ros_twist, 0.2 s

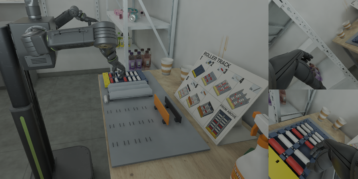R 455 -31 71, -19 12 -97, 98 8 -19, 23, tips 13 21 104, 20 56 105, 5 57 106, -8 35 51, -18 34 46. L 390 442 280, 31 0 -95, -95 0 -31, 81, tips 13 10 103, 18 -89 104, 3 -90 105, -11 -90 102, -24 -88 86. Base. Camera 252 -1100 541, 25 85 -46, 96 -28 0

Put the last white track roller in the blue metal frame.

right_twist: {linear: {x: -0.034, y: -0.156, z: 0.047}, angular: {x: -0.26, y: -0.24, z: 1.17}}
right_gripper: {position: 0.023}
right_thumb: {thumb_x: 0.000, thumb_y: 0.000, thumb_z: 0.000}
right_index: {index_x: 0.000, index_y: 0.000, index_z: 0.000}
right_middle: {middle_x: 0.000, middle_y: 0.000, middle_z: 0.000}
right_ring: {ring_x: 0.000, ring_y: 0.000, ring_z: 0.006}
right_little: {little_x: 0.000, little_y: 0.000, little_z: 0.000}
left_twist: {linear: {x: 0.000, y: 0.000, z: 0.000}, angular: {x: 0.00, y: 0.00, z: 0.00}}
left_gripper: {position: 0.081}
left_thumb: {thumb_x: 0.000, thumb_y: 0.000, thumb_z: 0.000}
left_index: {index_x: 0.000, index_y: 0.000, index_z: 0.000}
left_middle: {middle_x: 0.000, middle_y: 0.000, middle_z: 0.000}
left_ring: {ring_x: 0.000, ring_y: 0.000, ring_z: 0.000}
left_little: {little_x: 0.000, little_y: 0.000, little_z: 0.000}
cmd_vel: {linear: {x: 0.000, y: 0.000}, angular: {z: 0.00}}
